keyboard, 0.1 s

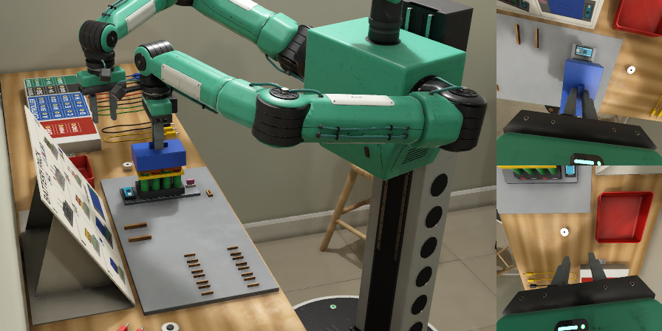R -339 775 1727, 1 100 0, -88 1 -47, 36. L -187 770 1573, 0 100 0, -32 0 95, 11. Camera 1767, 1 46 89, 100 -3 0

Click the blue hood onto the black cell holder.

L> d1 f3 x4
